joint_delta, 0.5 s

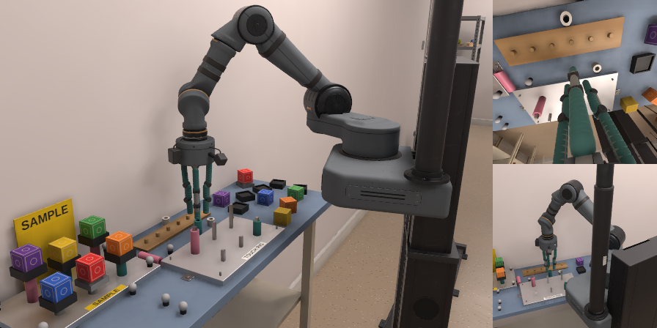R joints 39 -69 40 109 -9 36 1, 491 87 69, -1 0 -100, 34 -94 0, 34. Torso joints 791. Base. Camera 46 1133 543, 27 -92 -29, -96 -28 0

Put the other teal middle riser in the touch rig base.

R504495520502507470512500 B500500500
